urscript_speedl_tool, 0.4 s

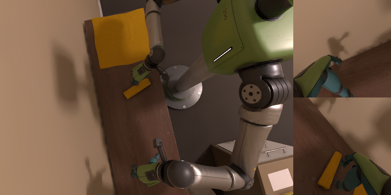R -39 793 184, -1 100 0, -84 -1 -53, 49, tips 15 14 125, 24 77 125, 6 80 125, -10 40 66, -22 39 60. L -7 611 -214, 0 100 0, 89 0 46, 96, tips 15 12 123, 23 -106 124, 6 -106 125, -10 -40 66, -21 -39 60. Camera 885, -1 100 10, 100 1 0

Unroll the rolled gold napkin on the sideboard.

speedl(in_tool([0.030, -0.031, 0.048, 0.00, 0.00, -0.03]), a=5) # right
rq_move(165) # right
set_thumb([0.000, 0.013, 0.000]) # right
set_index([0.000, -0.009, 0.000]) # right
set_middle([0.000, -0.012, 0.000]) # right
set_ring([0.000, 0.000, 0.000]) # right
set_little([0.000, 0.000, 0.000]) # right
speedl(in_tool([0.000, 0.000, 0.000, 0.00, 0.00, 0.00]), a=5) # left
rq_move(0) # left
set_thumb([0.000, 0.000, 0.000]) # left
set_index([0.000, 0.000, 0.000]) # left
set_middle([0.000, 0.000, 0.000]) # left
set_ring([0.000, 0.000, 0.000]) # left
set_little([0.000, 0.000, 0.000]) # left
